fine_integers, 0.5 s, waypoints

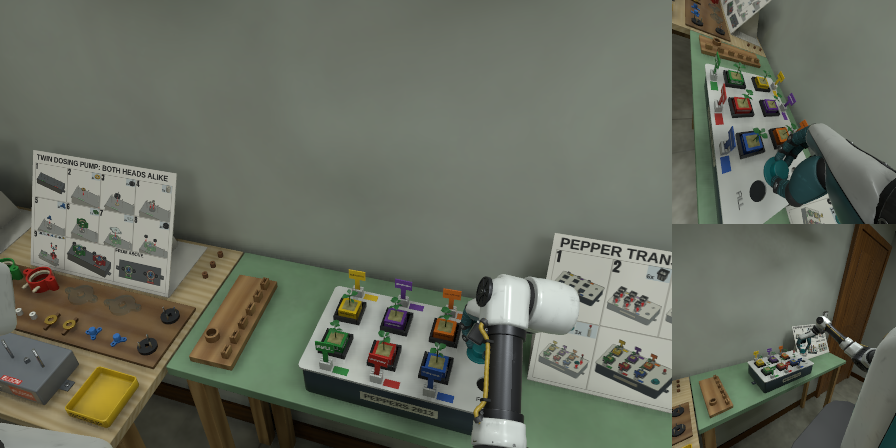R 500 -455 180, 0 0 -100, 82 57 0, 19, tips 15 29 124, 24 62 125, 6 64 125, -10 42 56, -22 42 51. Base. Camera -185 -373 997, 76 18 -63, 18 -98 -6
49952,-45525,18027,-14552,-27828,-13,1921,1534,2879,12403,2432,6239,12505,646,6362,12522,-1038,4208,5594,-2199,4160,5099,0,0,0

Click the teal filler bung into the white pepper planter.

49497,-47441,13027,-14218,-27997,-27,475,1672,4514,11909,2278,5486,12255,646,5362,12122,-1060,4230,5581,-2080,3981,5238,-25,10,-15
